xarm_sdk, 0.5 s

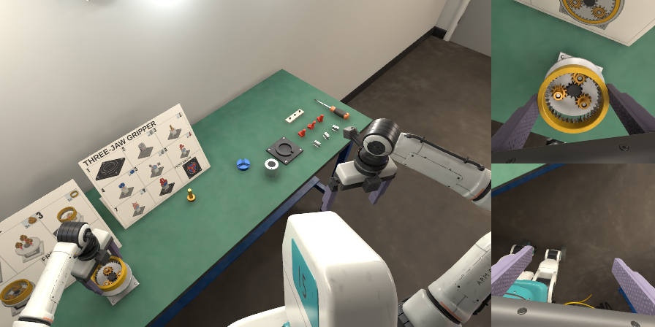R 364 -248 357, 0 0 -100, 0 -100 0, 128. L 449 454 107, -1 0 -100, 86 -52 -1, 101. Base. Camera -14 138 1103, 61 -16 -78, -25 -97 0
right.set_servo_cartesian([364.5, -247.8, 356.5, -180.0, 0.0, -0.1])
right.set_gripper_position(850)
left.set_servo_cartesian([449.4, 453.6, 106.7, -179.7, 0.2, 59.0])
left.set_gripper_position(673)
base.move(0.0, 0.0, 0.0)

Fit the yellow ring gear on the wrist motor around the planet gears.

right.set_servo_cartesian([364.3, -248.1, 356.5, -180.0, 0.0, -0.1])
left.set_servo_cartesian([453.4, 455.3, 90.3, -179.7, 0.2, 59.5])
left.set_gripper_position(547)
